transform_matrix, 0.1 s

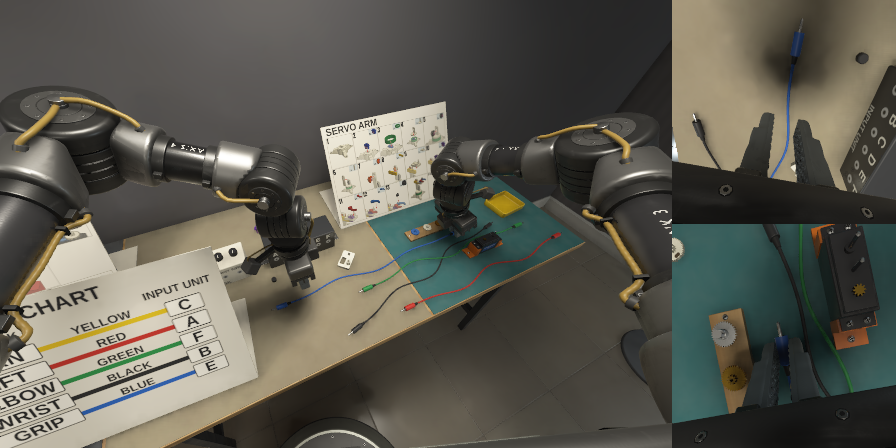R 623 -396 33, 13 -38 -91, -94 -34 1, 11. L 455 45 99, 2 -7 -100, 96 28 0, 20. Base. Camera 130 -6 634, 67 -5 -74, -7 -100 0
right matrix: 0.315 -0.940 0.133 0.623 -0.858 -0.342 -0.384 -0.396 0.406 0.007 -0.914 0.033; gripper: 0.011
left matrix: -0.282 0.959 0.022 0.455 0.957 0.283 -0.070 0.045 -0.073 0.001 -0.997 0.099; gripper: 0.020
base: 0.000 0.000 0.000

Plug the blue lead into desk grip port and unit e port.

right matrix: 0.314 -0.940 0.131 0.631 -0.858 -0.340 -0.385 -0.420 0.406 0.008 -0.914 0.054; gripper: 0.000
left matrix: -0.282 0.959 0.022 0.454 0.957 0.283 -0.070 0.045 -0.073 0.002 -0.997 0.099
